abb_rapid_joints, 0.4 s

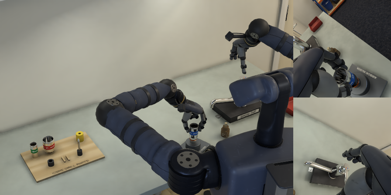R joints 102 34 -75 84 -111 88 -132, 640 -160 1171, 0 0 -100, 100 0 0, 96, tips 15 -12 123, 21 106 124, 4 106 125, -13 107 122, -28 104 102. L joints 99 34 -106 90 122 -48 -42, 537 48 966, -1 -1 -100, -9 100 -1, 29, tips 16 -26 124, 24 -70 125, 6 -70 125, -10 -40 65, -21 -39 58. Torso joints 680. Camera -918 562 2101, 82 -18 -54, -23 -97 -1
T_ROB_R: MoveAbsJ [101.8,33.6,-74.7,83.8,-110.7,88.5,-132.4], vmax, fine, tool0;
T_ROB_R: g_MoveTo 96.0;
T_ROB_R: Set_thumb [15.0,-12.0,123.1];
T_ROB_R: Set_index [21.1,105.6,124.2];
T_ROB_R: Set_middle [4.0,106.2,125.3];
T_ROB_R: Set_ring [-12.5,106.7,121.6];
T_ROB_R: Set_little [-28.1,104.4,102.2];
T_ROB_L: MoveAbsJ [98.5,33.7,-106.0,90.1,122.4,-48.2,-42.0], vmax, fine, tool0;
T_ROB_L: g_MoveTo 29.0;
T_ROB_L: Set_thumb [16.1,-25.9,123.5];
T_ROB_L: Set_index [23.9,-69.9,125.4];
T_ROB_L: Set_middle [6.4,-69.9,125.0];
T_ROB_L: Set_ring [-9.8,-39.9,64.6];
T_ROB_L: Set_little [-20.9,-39.2,58.2];
Set_torso [680.2];

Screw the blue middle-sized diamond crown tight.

T_ROB_R: MoveAbsJ [101.9,33.6,-74.7,83.8,-110.7,88.6,-132.3], vmax, fine, tool0;
T_ROB_R: Set_thumb [14.9,-11.9,123.1];
T_ROB_L: MoveAbsJ [91.4,21.4,-96.7,67.0,131.7,-82.1,-87.1], vmax, fine, tool0;
T_ROB_L: g_MoveTo 13.2;
T_ROB_L: Set_thumb [15.1,-36.9,121.5];
T_ROB_L: Set_index [22.9,-60.9,123.4];
T_ROB_L: Set_middle [6.4,-61.9,123.0];
T_ROB_L: Set_ring [-9.8,-39.8,59.7];
T_ROB_L: Set_little [-19.9,-39.2,55.2];
